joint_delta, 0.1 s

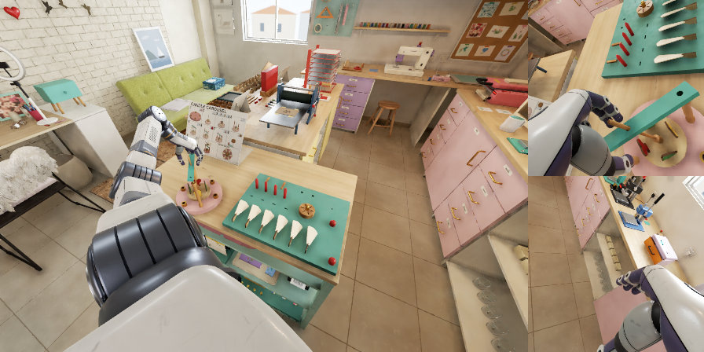R joints 102 40 -82 118 -112 102 -90, 514 -136 423, 0 0 -100, 96 -29 0, 96, tips 15 -12 123, 21 106 124, 4 106 125, -13 107 122, -28 104 102. L joints -5 66 50 43 72 -96 -84, 273 784 202, -10 5 -99, -90 42 11, 46, tips 15 -16 125, 24 -77 126, 6 -78 126, -10 -40 66, -22 -39 60. Torso joints 820. Head 51 42. Camera 102 65 718, 47 58 -67, 77 -63 0

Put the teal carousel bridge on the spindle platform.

R500500500501500501501500 L505507458521480508528501t500500500i500500500m500500500r500500500l501501500
